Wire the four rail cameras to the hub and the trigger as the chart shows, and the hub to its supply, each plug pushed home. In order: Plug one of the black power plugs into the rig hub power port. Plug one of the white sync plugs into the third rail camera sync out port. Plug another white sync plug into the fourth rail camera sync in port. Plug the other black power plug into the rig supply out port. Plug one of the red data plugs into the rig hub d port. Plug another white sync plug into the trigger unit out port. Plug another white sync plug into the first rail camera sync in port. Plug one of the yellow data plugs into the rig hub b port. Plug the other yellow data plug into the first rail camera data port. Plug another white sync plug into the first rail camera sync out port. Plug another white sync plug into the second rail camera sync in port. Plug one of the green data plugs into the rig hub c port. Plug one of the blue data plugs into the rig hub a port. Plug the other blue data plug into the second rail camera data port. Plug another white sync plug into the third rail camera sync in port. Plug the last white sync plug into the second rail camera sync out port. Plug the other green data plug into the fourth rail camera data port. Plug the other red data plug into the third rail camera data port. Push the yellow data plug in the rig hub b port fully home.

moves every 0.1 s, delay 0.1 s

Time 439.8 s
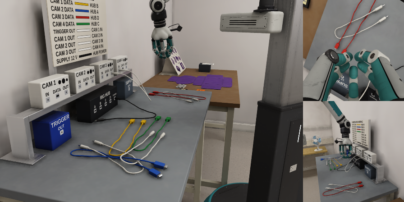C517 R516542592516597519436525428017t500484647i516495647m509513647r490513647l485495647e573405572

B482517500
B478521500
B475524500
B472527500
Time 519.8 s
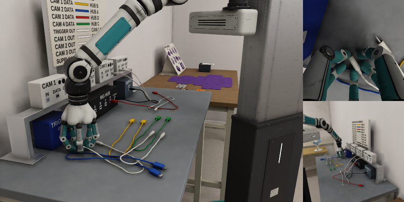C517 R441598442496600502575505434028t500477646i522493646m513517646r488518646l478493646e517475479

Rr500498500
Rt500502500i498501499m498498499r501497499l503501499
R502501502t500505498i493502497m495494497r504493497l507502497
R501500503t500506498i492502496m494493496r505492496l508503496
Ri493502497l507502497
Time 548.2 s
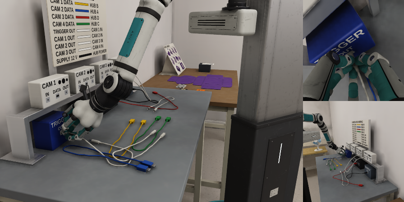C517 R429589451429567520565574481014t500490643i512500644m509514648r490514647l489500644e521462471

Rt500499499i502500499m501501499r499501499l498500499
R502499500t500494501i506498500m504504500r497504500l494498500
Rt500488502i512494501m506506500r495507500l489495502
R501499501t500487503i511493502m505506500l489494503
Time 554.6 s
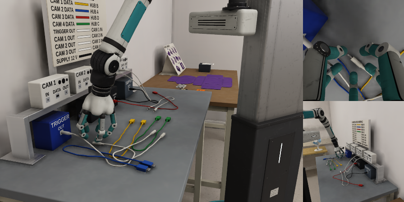C517 R450592454481598510587521456050t500467647i530490646m519527647r481527646l469490646e519450478

R501499500494500490500
R501499500496500493500
R501500501497500496500
R501499501499499498500
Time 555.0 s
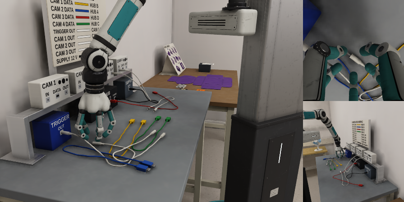C517 R450592453494600502589506455050t500467647i531490646m519527647r481527646l469490646e516453482

hold
R501499500500500500500
hold
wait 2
R503484499500492500500
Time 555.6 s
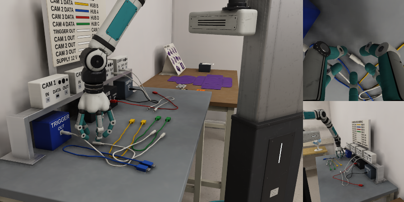C517 R451592453495600502589505455050t500467647i531490646m519527647r481527646l469490646e516453482

R504473498500485500500
R502484498500484500500
R500506500500487500500
R498515500500492500500
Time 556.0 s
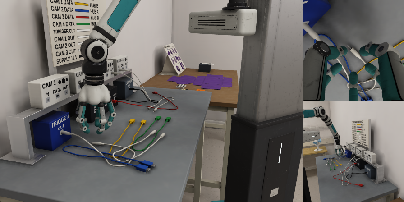C517 R451585452495600501595505471050t500467647i531490646m519527647r481527646l469490646e517447482

R498513501
R499508501
R500505501
hold
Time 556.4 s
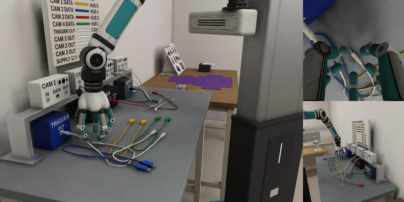C517 R450591452495600501597505478050t500467647i531490646m519527647r481527646l469490646e516453482

R501500501
hold
hold
hold
R506508500500499500500t500502500i499500500m499498500r501499500l501500500
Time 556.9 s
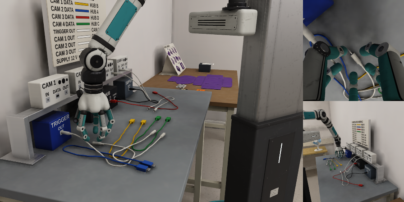C517 R450592452495600501597505477050t500467647i531490646m519527647r481527646l469490646e516454482

R509516499500498500500t500505500i496501500m497496500r503496500l504501500
R508514499500498500500m497496500r505494500l508503500
R502505499t500505500i496501500m497495500r503496500l504502500
R500502500t500505500i496501500m497495500r503496500l504502500
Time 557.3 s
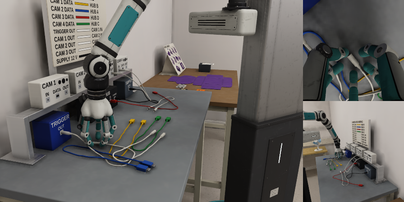C517 R452597452495600501598505480040t500472647i527491646m517523647r484523647l474491647e516457481

R500502501i496501500r502497500l504501500
R499502501t500499500i496501500r502497500
R499501501t500501499i499500499m499498499r501499499l502500499
R499500501m499498499r500499499
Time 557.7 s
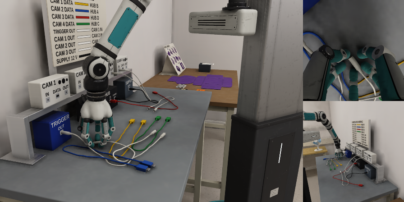C517 R452598452495600501598505480033t500475646i523492646m514519647r486519646l478493647e516458481

Rt500502500
hold
hold
hold
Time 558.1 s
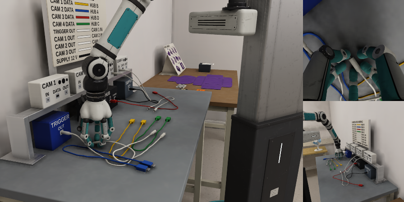C517 R451598452495600501598505480030t500477646i524492645m513518646r486519646l478493646e516459481

Ri499500501
hold
R501499500
hold
hold
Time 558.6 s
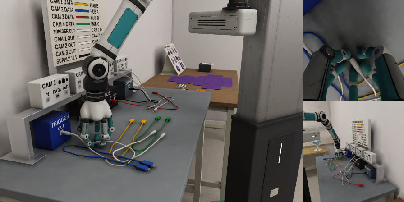C517 R452598452495600501598505480030t500477646i523492646m513518646r486519646l478493646e516459481

hold
R501500500t500501499i499501499m499499499r501499500l501501500
Rl502501500
hold
